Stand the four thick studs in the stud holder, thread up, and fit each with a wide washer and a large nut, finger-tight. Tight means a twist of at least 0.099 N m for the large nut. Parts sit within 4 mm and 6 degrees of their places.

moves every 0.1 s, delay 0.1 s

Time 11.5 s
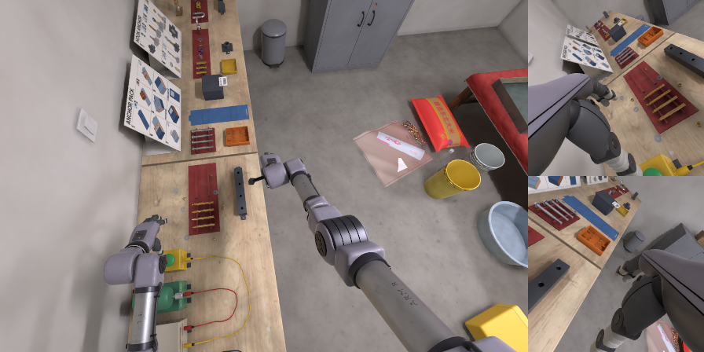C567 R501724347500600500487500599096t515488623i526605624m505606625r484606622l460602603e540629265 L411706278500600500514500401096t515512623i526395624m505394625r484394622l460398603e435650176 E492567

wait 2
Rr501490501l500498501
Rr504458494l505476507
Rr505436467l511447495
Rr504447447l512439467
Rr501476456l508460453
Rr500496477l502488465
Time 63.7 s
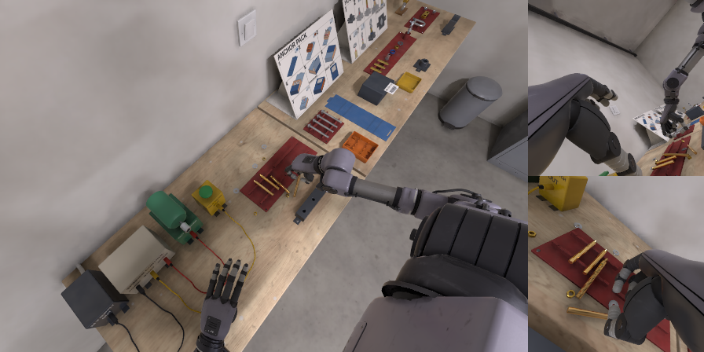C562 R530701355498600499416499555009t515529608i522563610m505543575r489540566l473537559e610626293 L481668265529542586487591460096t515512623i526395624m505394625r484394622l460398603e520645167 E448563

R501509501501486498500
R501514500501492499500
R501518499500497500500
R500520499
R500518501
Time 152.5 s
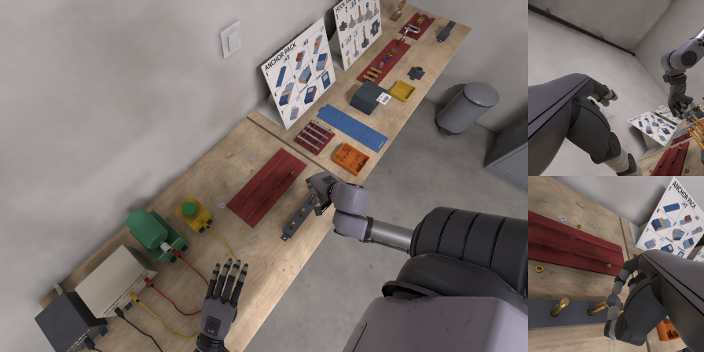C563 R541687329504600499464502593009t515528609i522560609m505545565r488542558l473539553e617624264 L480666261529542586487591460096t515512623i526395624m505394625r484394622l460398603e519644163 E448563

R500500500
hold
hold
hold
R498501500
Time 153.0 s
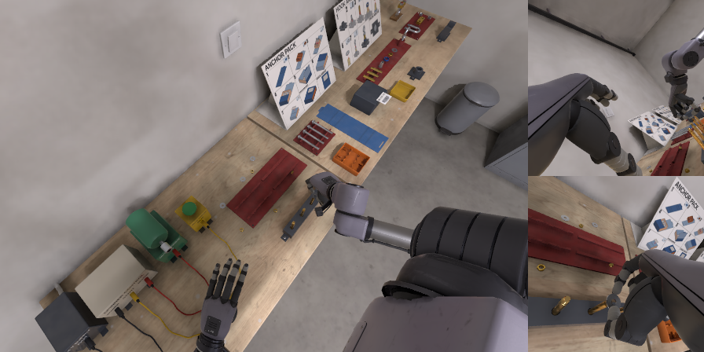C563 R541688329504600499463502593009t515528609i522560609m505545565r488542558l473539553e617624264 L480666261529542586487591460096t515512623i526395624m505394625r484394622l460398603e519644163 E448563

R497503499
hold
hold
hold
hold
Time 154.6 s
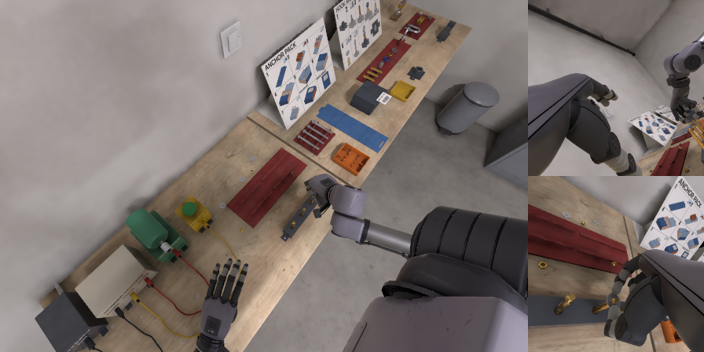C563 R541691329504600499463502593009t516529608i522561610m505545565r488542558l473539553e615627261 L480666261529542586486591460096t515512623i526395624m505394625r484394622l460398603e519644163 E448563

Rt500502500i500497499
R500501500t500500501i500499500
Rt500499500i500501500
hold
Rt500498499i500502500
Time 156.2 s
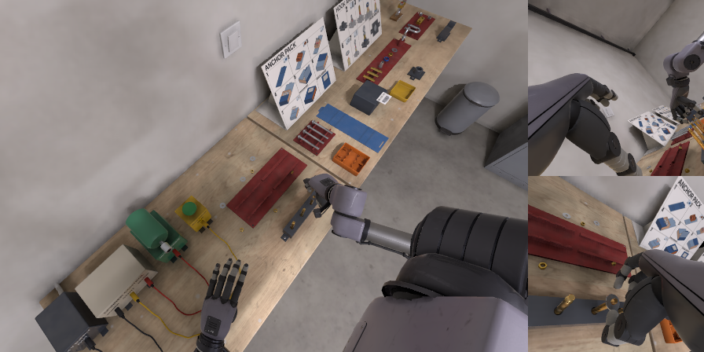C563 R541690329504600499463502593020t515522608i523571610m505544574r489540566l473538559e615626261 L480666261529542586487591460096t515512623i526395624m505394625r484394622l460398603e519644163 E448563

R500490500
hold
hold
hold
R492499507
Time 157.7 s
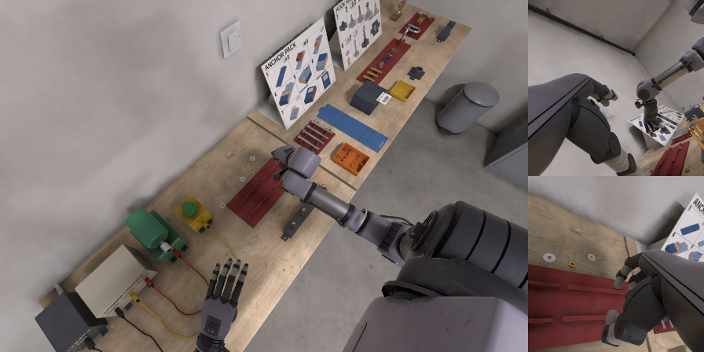C563 R511689358502600499464502593020t515522608i523571610m505544574r489540566l473538559e578646279 L480666261529543586486590460096t515512623i526395624m505394625r484394622l460398603e519644163 E448563

R466513533
R466517533501501501500
R469521531
R473530527
R478535521
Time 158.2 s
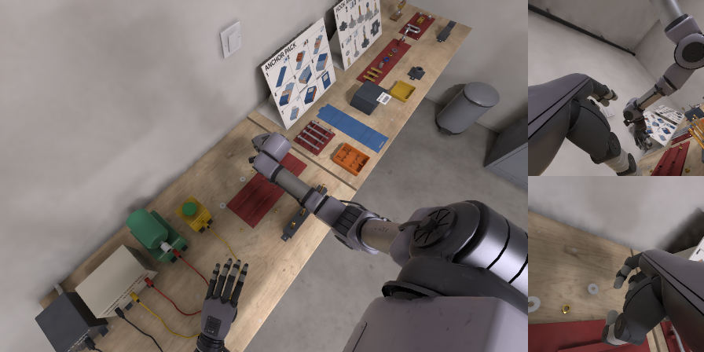C563 R492698377501600499465501594020t515522608i523571610m505544574r489540566l473538559e551646290 L480666261529543586486591460096t515512623i526395624m505394625r484394622l460398603e519644163 E448563

R486531511501501501500
R495523504
R500513501
R501505500
R500500500501500500500
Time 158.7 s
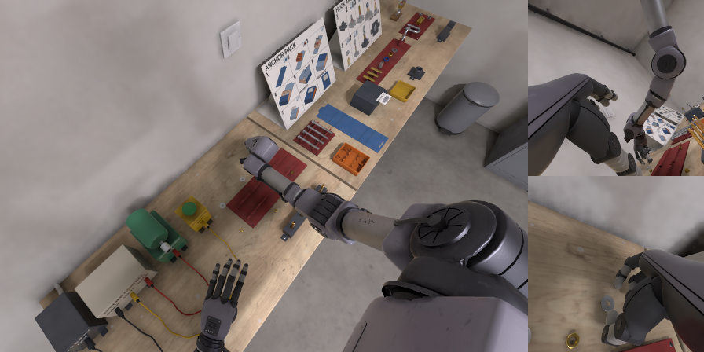C563 R485712383500600499466501594020t515522608i523571610m505544574r489540566l473538559e538642295 L480666261529543586487591460096t515512623i526395624m505394625r484394622l460398603e519644163 E448563

hold
hold
R500505501
R499509502
R499509501
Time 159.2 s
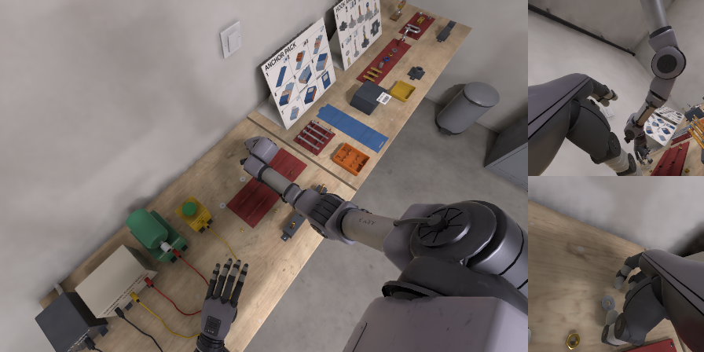C563 R485712383500600500466500594020t515522608i523571610m505544574r489540566l473538559e538642295 L480666261529542586487591460096t515512623i526395624m505394625r484394622l460398603e519644163 E448563

R500507500
hold
R500501500
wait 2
Rt500503500i500497500
Rt500504500i500495500
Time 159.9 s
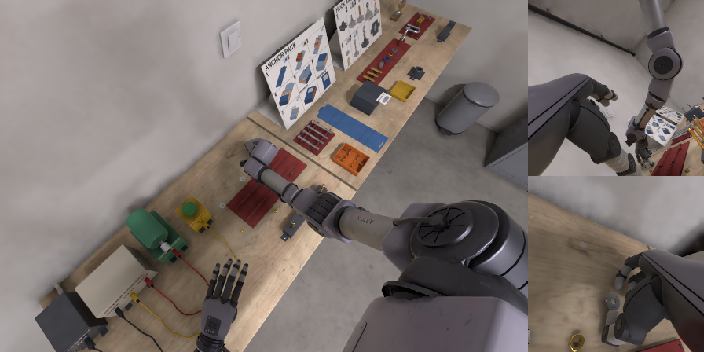C563 R485715383500600500466500594020t515522608i523571609m505544574r489540566l473538559e536642296 L480666261529542586487591460096t515512623i526395624m505394625r484394622l460398603e519644163 E448563

hold
Rt500503500i500495500
Ri500495500
Ri500495500
Rt500502500i500495500
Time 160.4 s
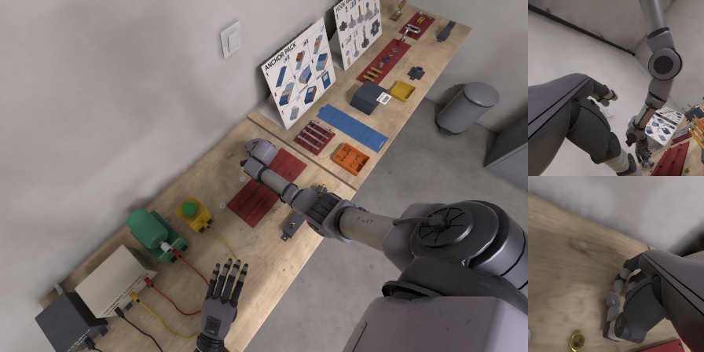C563 R485715383500600500466500594011t516527608i522563609m505544574r489540566l473538559e536642296 L480666261529542586487591460096t515512623i526395624m505394625r484394622l460398603e519644163 E448563

R500498500t500503500i500495500
R499494501t500504500i500495500
R499492501t500501499i500498499
R500492500t501504498i500496497m500500497r500500497l500500498
R501493499
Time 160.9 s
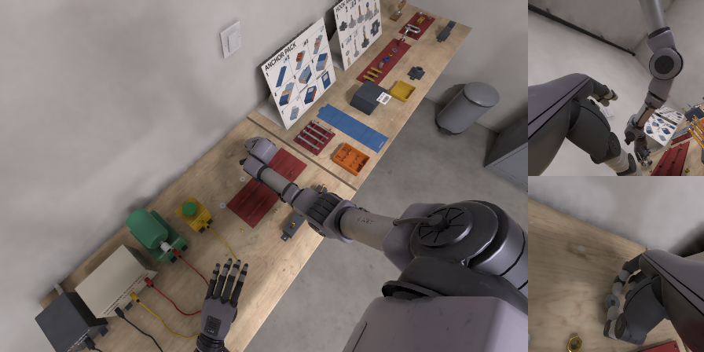C563 R484713383500600500466500594009t515528609i522560610m505544574r489540566l473538559e537642296 L480666261529542586487591460096t515512623i526395624m505394625r484394622l460398603e519644163 E448563

Rt501507498i500494498m500500497r500500497l500500497
Rm500500497r500500497
Rm500500497l500500498
Rt500506498m500500497r500500497l500500498
R500496500
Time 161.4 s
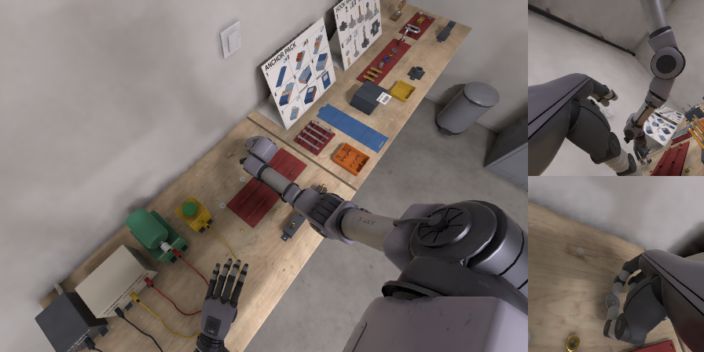C563 R485711383500600500466500594009t516528609i522560611m505544569r489540561l473538556e538642295 L480666261529542586487591460096t515512623i526395624m505394625r484394622l460398603e519644163 E448563

R501488499i500494496m500500497r500501498l500500498
R506480497500501500500
R513474492
R519474488m500501498r500501499l500501499
R523475485500501499500
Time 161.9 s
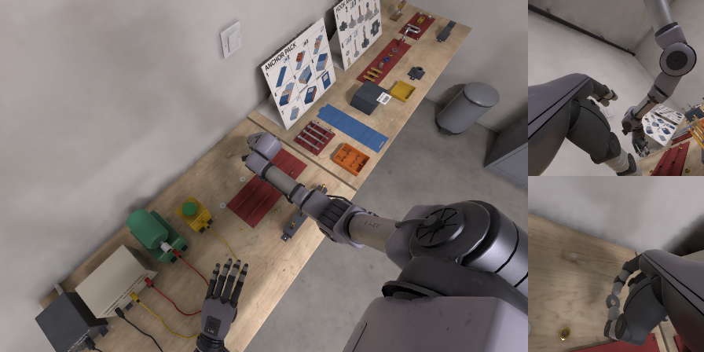C563 R489702381500600501467499594009t515528609i522559610m505544566r488541559l473538554e544644293 L480666261529542586487591460096t515512623i526395624m505394625r484394622l460398603e519644163 E448563

R526477483
R528482482499501500500
R529486481499501500500
R531487480499501499500
R531488480499501499500
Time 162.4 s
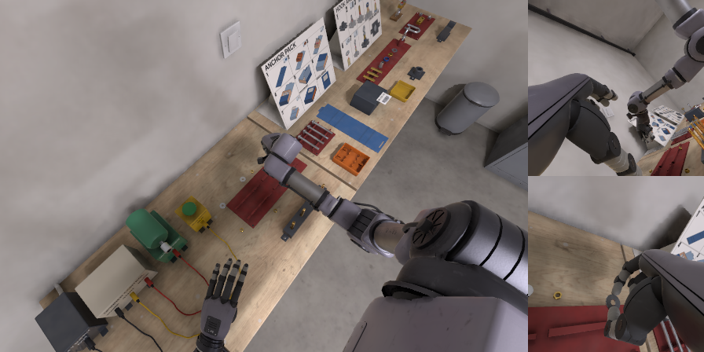C563 R503691371501600501469500595009t515528609i522559610m505545564r488542558l473539553e563647287 L480666261529542586487591460096t515512623i526395624m505394625r484394622l460398603e519644163 E448563

R531489480
R532490480499501500500
R532492480499502499500
R532492480
R531492480500501500500
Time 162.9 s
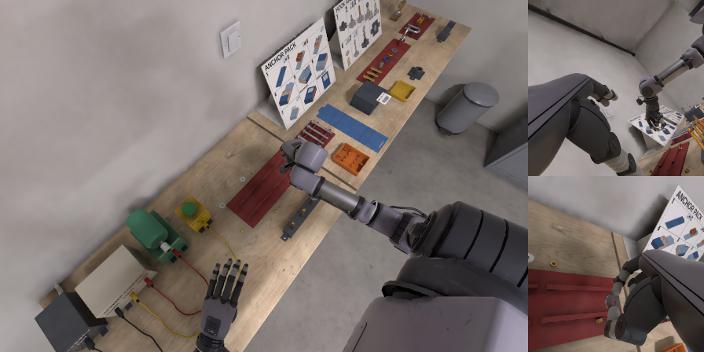C563 R521685360502600500471500596009t515528609i522559610m505545564r488542558l473539553e587641283 L480666261529542586487591460096t515512623i526395624m505394625r484394622l460398603e519644163 E448563

R533493480
R533494480499501500500
R533495480499501499500
R532497481
R532501480500501500500
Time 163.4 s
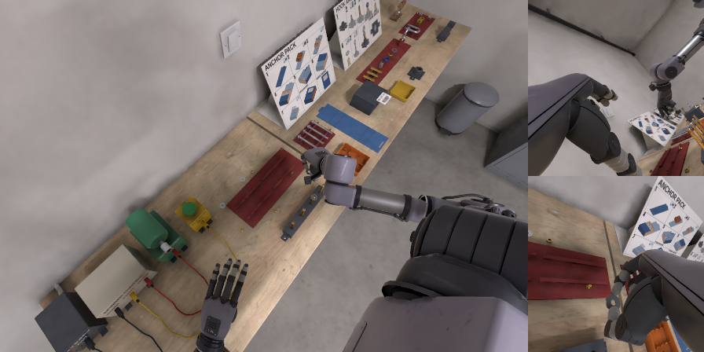C563 R538682348503600500473500596009t515528609i522559610m505545564r488542558l473539553e613623285 L480666261529542586487591460096t515512623i526395624m505394625r484394622l460398603e519644163 E448563

R530505481
R523509484499501500500
R513513492
R504513497
R500509499t502506497l500501499
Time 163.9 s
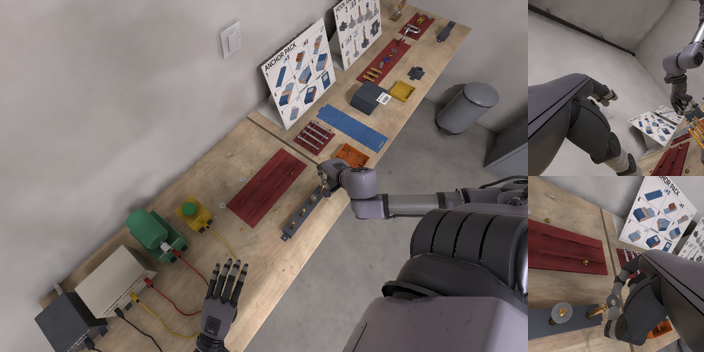C563 R550686341503600500474501597009t515528609i522559610m505545564r488542558l473539553e625604288 L480666261529542586487591460096t515512623i526395624m505394625r484394622l460398603e519644163 E448563

hold
R500501501
hold
hold
hold
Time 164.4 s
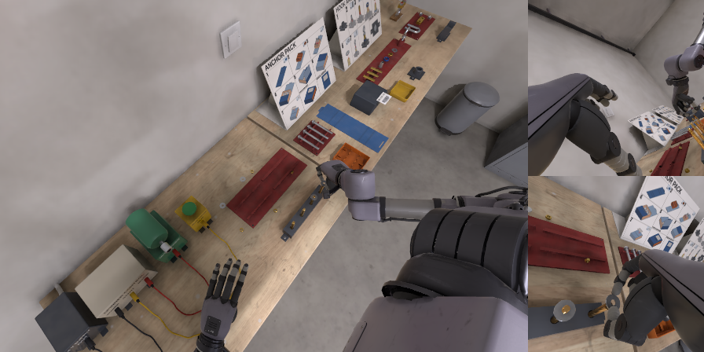C563 R550688341503600500474501597009t516528609i522559610m505545564r488542558l472540552e625609284 L480666261529542586487591460096t515512623i526395624m505394625r484394622l460398603e519644163 E448563

R500501499
R500502498
R500501498
hold
hold
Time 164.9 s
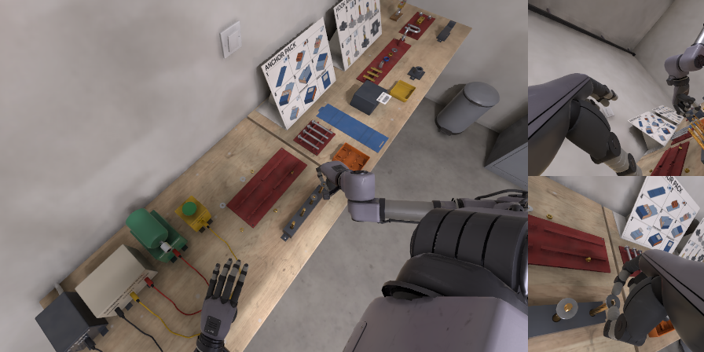C563 R550688340503600500474501597009t516528609i522559610m505545564r488542558l472540552e624610283 L480666261529543586487591460096t515512623i526395624m505394625r484394622l460398603e519644163 E448563

hold
R500502500
R500503499
R499504499
R499504500
R500504500
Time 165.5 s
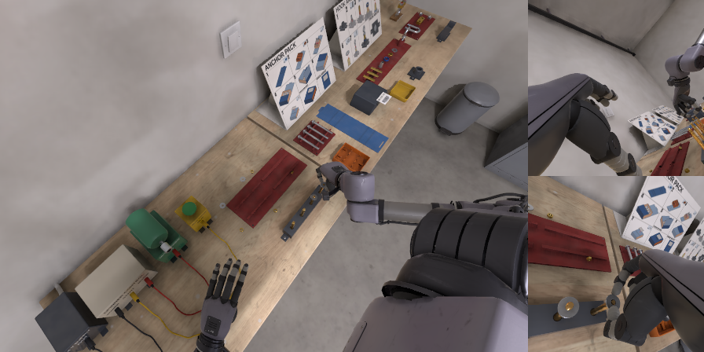C563 R550689340503600500474501597009t516528609i522559610m505545564r488542558l472540552e624612281 L480666261529542586487591460096t515512623i526395624m505394625r484394622l460398603e519644163 E448563

R501504499
hold
hold
hold
Rt501505498i500496498
Rt500502499i500499499
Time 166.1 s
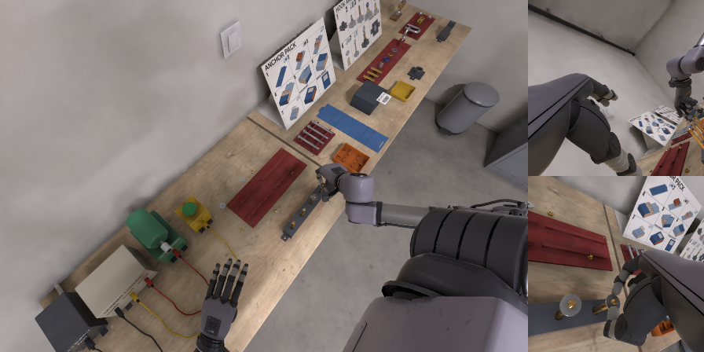C563 R550691340503600500474501597009t516528609i522559610m505545564r488542558l472540552e623614279 L480666261529542586487591460096t515512623i526395624m505394625r484394622l460398603e519644163 E448563

Rt500499500i500501500
hold
Rt500498500i500501500
Rt500497500i500505500m500499503r500499502l500499502
Rt500495500i501508500m500499505r500499505l500499504
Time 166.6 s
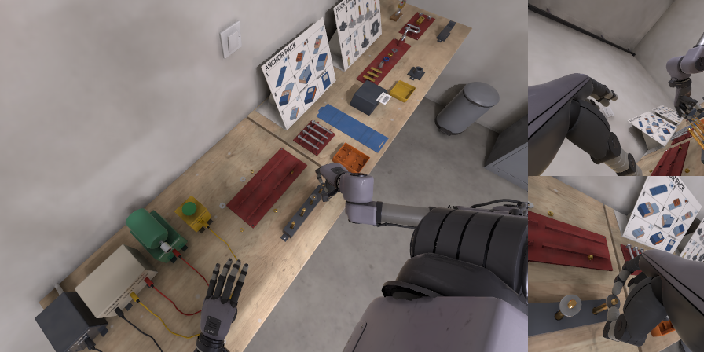C563 R550691340503600500474501597011t515526609i522561610m505545564r488542558l472540552e623614279 L480666261529542586487591460096t515512623i526395624m505394625r484394622l460398603e519644163 E448563

Rt500494501i501509500m500499507r500498506l500498505
Rt500497500m500500506r500499505l500499505
Rm500500505r500499503
Rt500501499r500500502l500500502
hold
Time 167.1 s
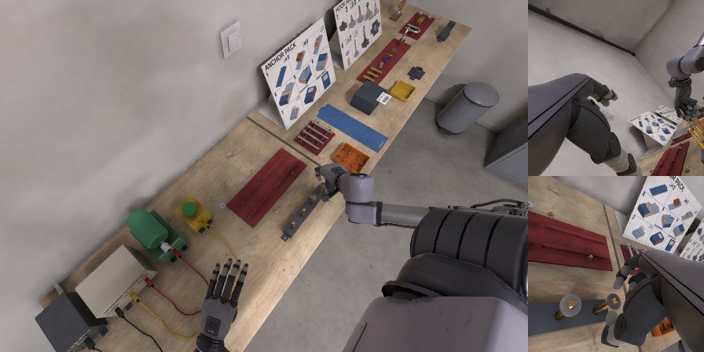C563 R550691340503600500474501597020t515522609i523570610m505544573r489540565l473538558e623614279 L480666261529542586487591460096t515512623i526395624m505394625r484394622l460398603e519644163 E448563

Rr500500501
R500497501
R499493501
R500490501
R501489500
R501492500
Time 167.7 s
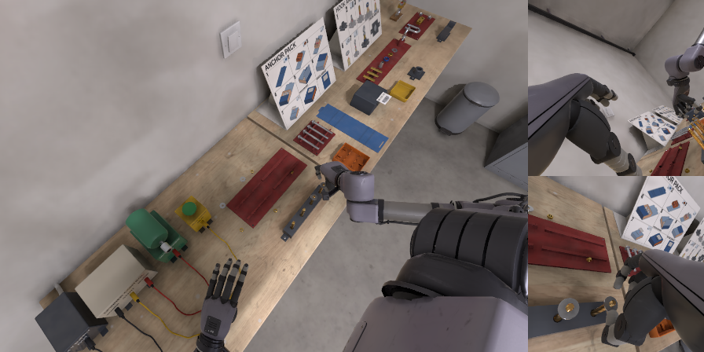C563 R550688340503600500474501597020t515522608i523570610m505544574r489540566l473538559e624610282 L480666261529542586487591460096t515512623i526395624m505394625r484394622l460398603e519644163 E448563

hold
hold
hold
R490498504500503500500
R479497508500505500500
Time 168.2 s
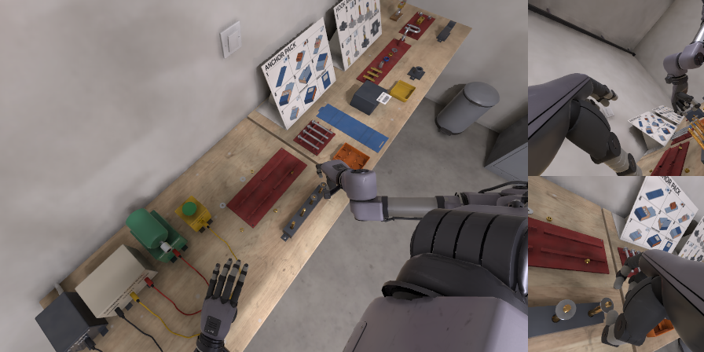C563 R550686340503600500474501597020t515522608i523570610m505544574r489540566l473538559e625606286 L480666261529542586487591460096t515512623i526395624m505394625r484394622l460398603e519644163 E448563

R465499510500507500500
R456502512501510500500
R449503511501511500500
R448504510500511500500
R450505510500511500500
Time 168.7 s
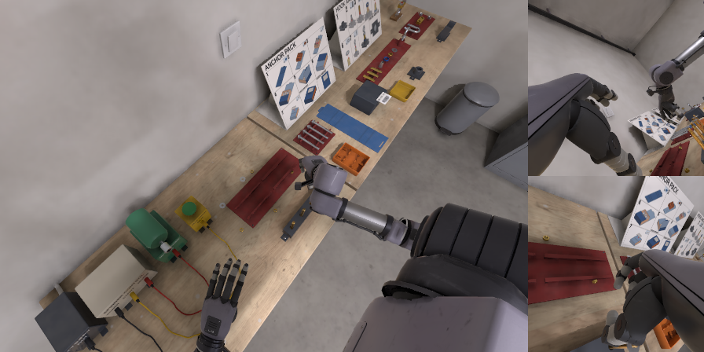C563 R531686346502600500489500599020t515522608i523570610m505544574r489540566l473538559e598639271 L480666261528543586486590460096t515512623i526395624m505394625r484394622l460398603e519644163 E448563

R452506510501510500500
R453507509501510500500
R451509510501511500500
R451511509501511501500
R452514508501511501500
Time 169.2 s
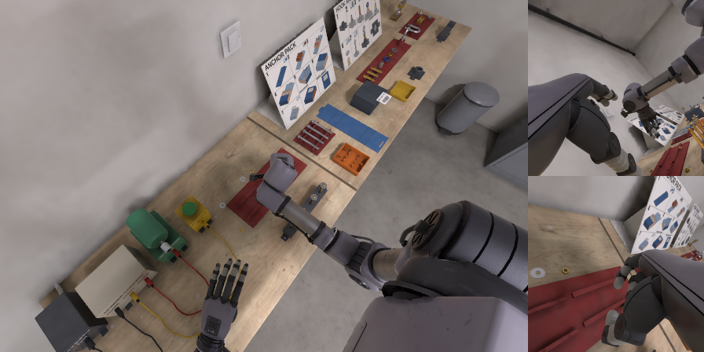C563 R504690351502600499510500600020t515522608i523570610m505544574r489540566l473538559e556651267 L480666261528543586486590460096t515512623i526395624m505394625r484394622l460398603e519644163 E448563

R455518509500510500500
R458522511500510500500
R465529510501510501500
R472535507501510501500
R484532503501508501500
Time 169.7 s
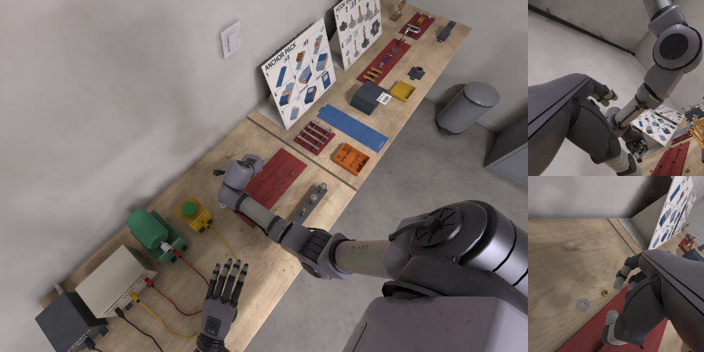C563 R480701357501600500530500596020t515522608i523570610m505544574r489540566l473538559e529647274 L480666261529543586486591460096t515512623i526395624m505394625r484394622l460398603e519644163 E448563

R493523502501505501500
R500513500500503500500
R501504500500501500500
hold
hold
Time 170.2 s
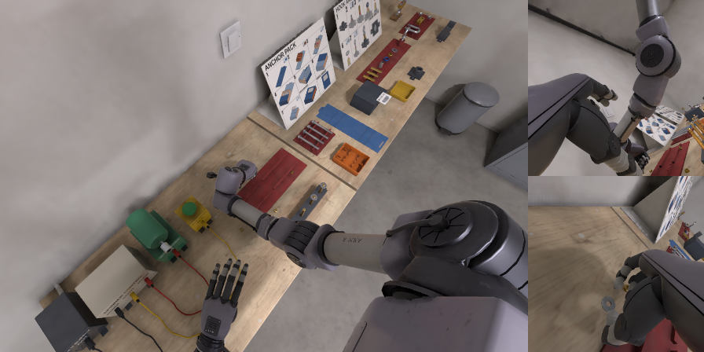C563 R475712358501600500538500592020t515522608i523570610m505544574r489540566l473538559e522643278 L480666261529542586487591460096t515512623i526395624m505394625r484394622l460398603e519644163 E448563

R501505501
R501510501
R500509501
R499506500
hold
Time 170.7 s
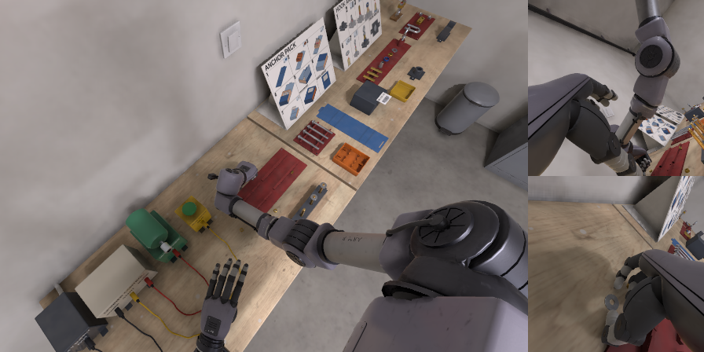C563 R475715358500600500538500593020t515522608i523570610m505544574r489540566l473538559e521643279 L480666261529542586487591460096t515512623i526395624m505394625r484394622l460398603e519644163 E448563

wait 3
Ri500501500
R500501499
hold
hold
Rt500501500i500499500
Rt500505500i500495500
hold
Ri500495500
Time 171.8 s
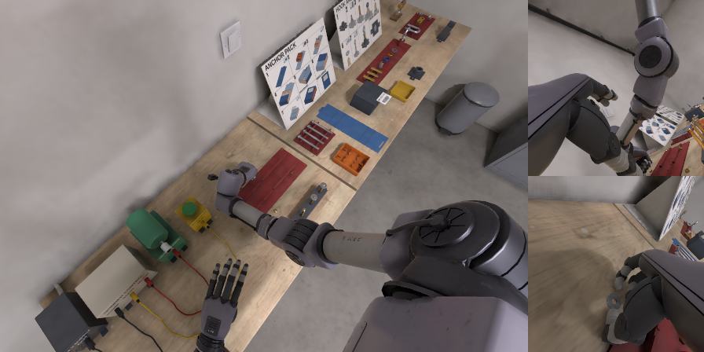C563 R475715358500600500538500593016t515525608i523568609m505544574r489540566l473538559e521643279 L480666261529542586487591460096t515512623i526395624m505394625r484394622l460398603e519644163 E448563

Ri500495500
hold
Rt500501500i500496500
Rt500502500i500496500
Rt500503500i500496500
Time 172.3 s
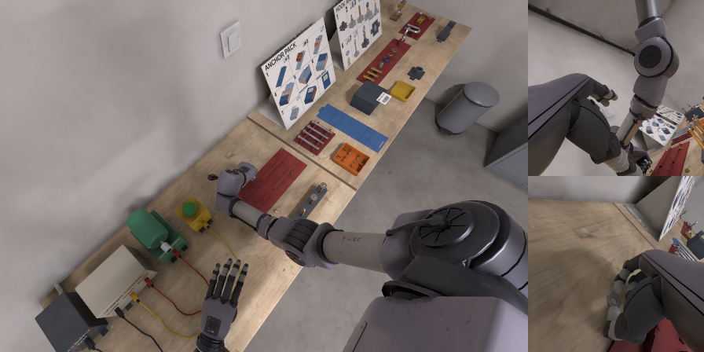C563 R475715358500600500538500593010t516528608i522562609m505544574r489540566l473538559e521643279 L480666261529542586487591460096t515512623i526395624m505394625r484394622l460398603e519644163 E448563

Rt500499500i500499500
Rt500502499i500498498m500500499r500500499
Rt501504499i500497498m500500497r500500497l500500497
R500497500i500496498
R500493500m500500497r500500497
R500491500t500505498m500500497r500500497l500500498
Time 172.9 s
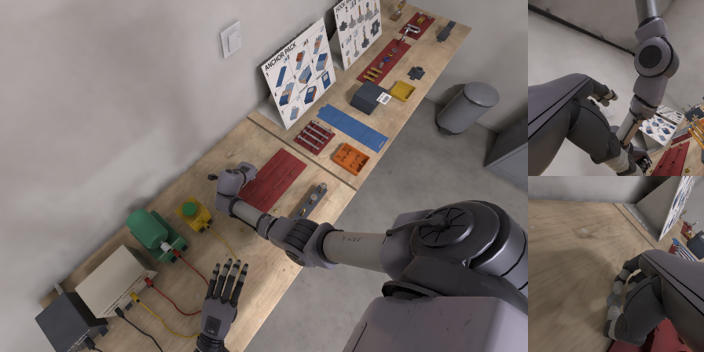C563 R475715358500600500538500593009t516528608i522561609m505544571r489540563l473538557e521643279 L480666261529542586487591460096t515512623i526395624m505394625r484394622l460398603e519644163 E448563

R500491500m500500497l500500498
Rm500500497r500500497l500500498
hold
R500500500m500500497r500501498l500501498
hold
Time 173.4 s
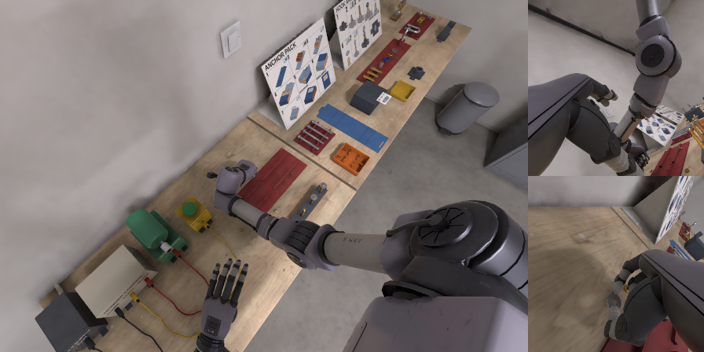C563 R475712358500600500538500593009t515528608i522561609m505544567r489540559l473538554e522643278 L480666261529542586487591460096t515512623i526395624m505394625r484394622l460398603e519644163 E448563

hold
Rm500501499r500501499l500501499
hold
R500499501
hold
hold
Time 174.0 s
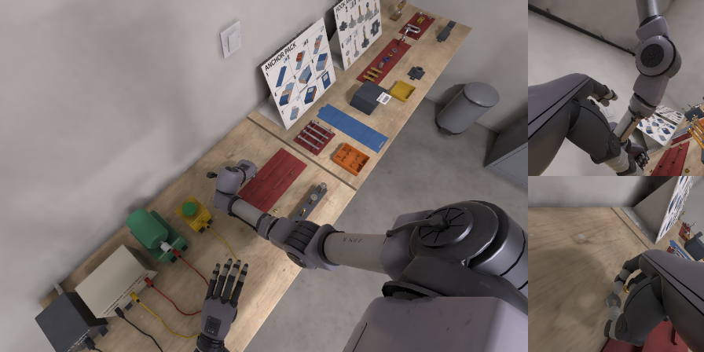C563 R475711358500600500538500593010t515528608i522561609m505545564r488542558l472540552e522643278 L480666261529542586487591460096t515512623i526395624m505394625r484394622l460398603e519644163 E448563

hold
R501493499500498500500
R503484498500495500500
R509476493500493500500
R515471489499491500500
R520472485499490499500
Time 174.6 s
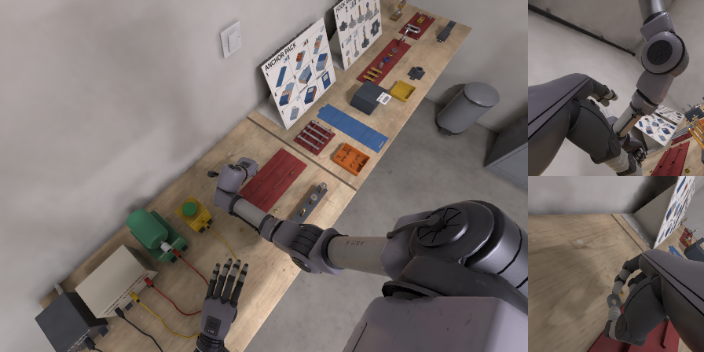C563 R477705357500600500532500595010t515528608i522561609m505545564r488542558l472540552e526646275 L480666261529542586486591460096t515512623i526395624m505394625r484394622l460398603e519644163 E448563

R523475483500490499500
R525479481500490500500
R527481480499490500500
R529482480499490499500
R529484480499490499500
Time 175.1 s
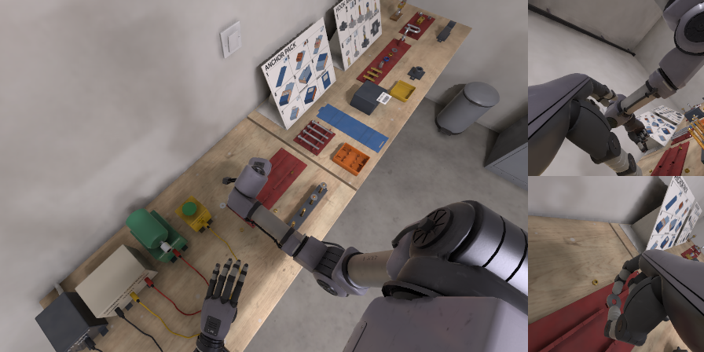C563 R490692347500600500513500599010t515528608i522561609m505545564r488542558l472540552e541651263 L480666261529542586487591460096t515512623i526395624m505394625r484394622l460398603e519644163 E448563

R529487479500490499500
R529489479500490499500
R529491479499490500500
R530492479499489500500
R531493478499490499500
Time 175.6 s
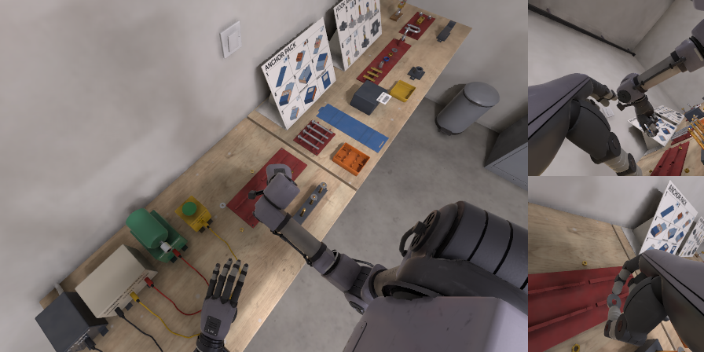C563 R505684336502600500494500600010t515528608i522561609m505545564r488542558l472540552e560651251 L480666261529542586486591460096t515512623i526395624m505394625r484394622l460398603e519644163 E448563

R532493476499490499500
R532495476500490500500
R531498477500490500500
R530503479499490500500
R527508481499490500500
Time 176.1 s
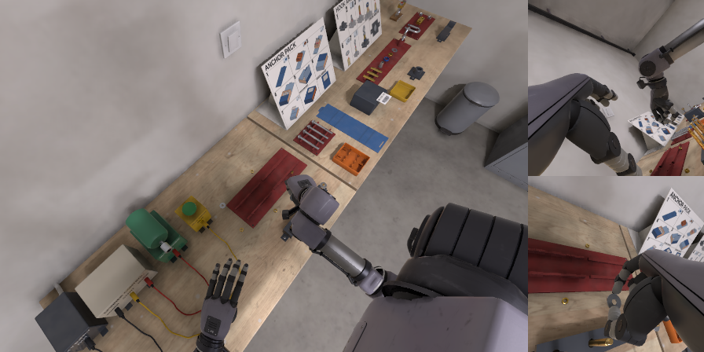C563 R523681323503600500475501597010t515528608i522561609m505545564r488542558l472540552e584644241 L480666261529542586487591460096t515512623i526395624m505394625r484394622l460398603e519644163 E448563

R517512487499493500500
R507514494500495500500
R501511499
R500506501
R500503500
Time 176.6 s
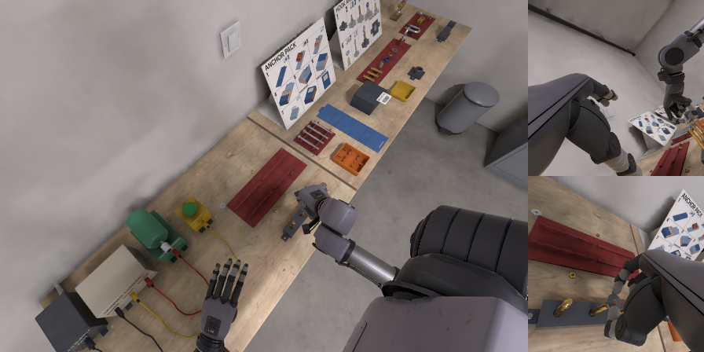C563 R531687317503600500463501593010t515528608i522561609m505545564r488542558l472540552e598637239 L480666261529542586486591460096t515512623i526395624m505394625r484394622l460398603e519644163 E448563

hold
hold
Rt502505498
hold
R500502501
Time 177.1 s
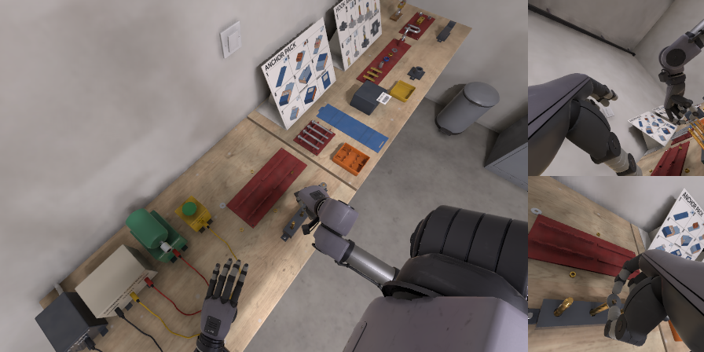C563 R531688317503600500463501593010t515528608i522561609m505545564r488542558l472540552e598637238 L480666261529542586487591460096t515512623i526395624m505394625r484394622l460398603e519644163 E448563

R499503501
hold
hold
hold
R501500500
hold
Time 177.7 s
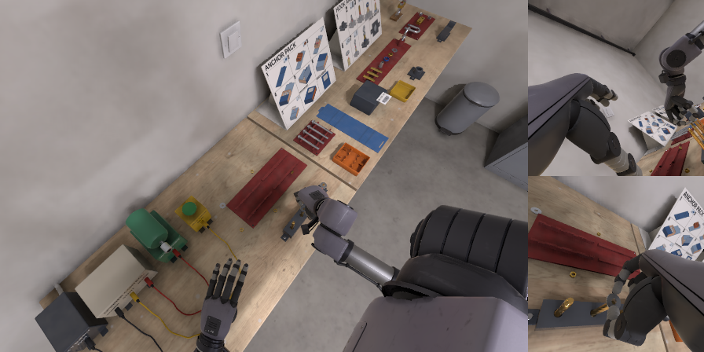C563 R530689317503600500463501593010t516528608i522561609m505545564r488542558l472540552e597637239 L480666261529542586487591460096t515512623i526395624m505394625r484394622l460398603e519644163 E448563

R501502500
R500504500
R500504500
R500504500
R500504500
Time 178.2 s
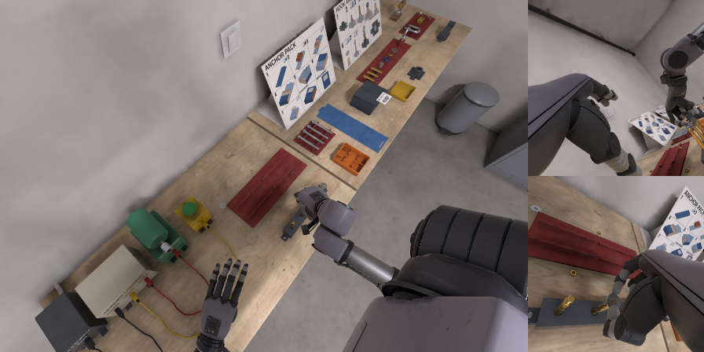C563 R531690317503600500463501593010t516528608i522561609m505545564r488542558l472540552e598637239 L480666261529542586487591460096t515512623i526395624m505394625r484394622l460398603e519644163 E448563

R500503500
R500502500
hold
hold
hold
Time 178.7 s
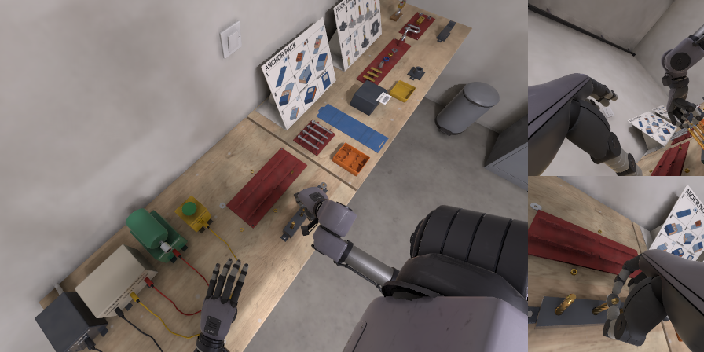C563 R531691317503600500463501593010t516528608i522561609m505545564r488542558l472540552e597637238 L480666261529542586487591460096t515512623i526395624m505394625r484394622l460398603e519644163 E448563

Rt500503499i500498499
Rt499500500i500499500
Rt500499500i500501500
hold
Rt500498500i500502500
Rt500496500i501506500m500499504r500499503l500499503
Rt500494500i501509500m500499507r500499505l500499505
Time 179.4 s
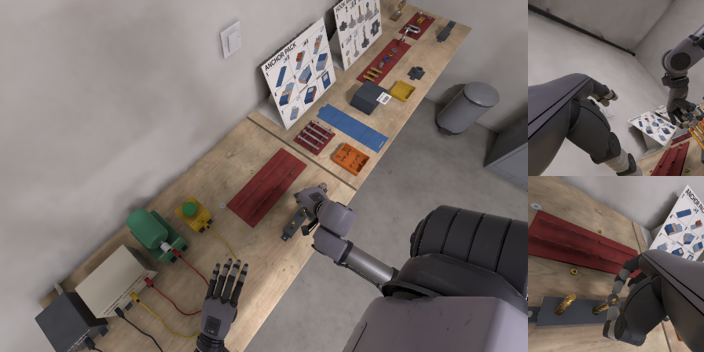C563 R531691317503600500463501593011t516527608i522562609m505545564r488542558l472540552e597637238 L480666261529542586487591460096t515512623i526395624m505394625r484394622l460398603e519644163 E448563

Rt500496500m500499507r500499506l500498505
Rm500500505r500499505l500499504
Rm500500503l500499503
Rm500500502r500500502
hold
